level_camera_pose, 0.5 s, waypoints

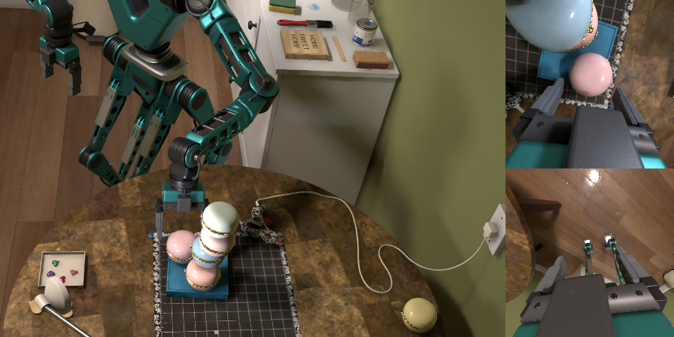R -355 1180 1513, 0 100 0, -78 0 62, 94. L -5 1297 1126, 4 94 -33, -99 0 -12, 94. Camera 1368, 9 68 72, 99 -13 0
R411795628500600500422500562094 L499824531504594467401500488094

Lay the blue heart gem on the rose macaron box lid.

L484829540507600495401506488044
